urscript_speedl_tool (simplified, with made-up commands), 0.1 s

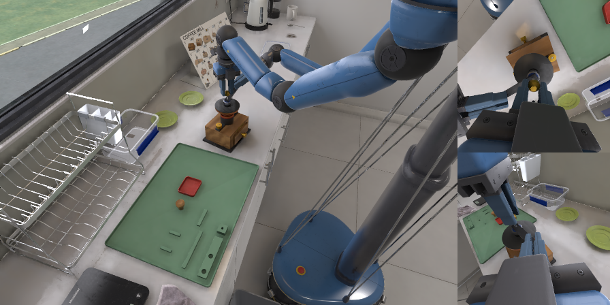R 35 664 1056, -79 41 -47, -51 0 86, 7. L -3 646 979, 0 100 1, -92 0 -38, 23. Base. Camera 1737, 1 71 70, 100 -1 0

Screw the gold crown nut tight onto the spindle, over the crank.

right: speedl(in_tool([0.000, 0.000, 0.000, 0.00, 0.00, 0.00]), a=5)
right: rq_move(255)
left: speedl(in_tool([-0.011, -0.004, 0.004, 0.00, 0.00, 0.00]), a=5)
left: rq_move(255)
set_base([0.000, 0.000, 0.00])
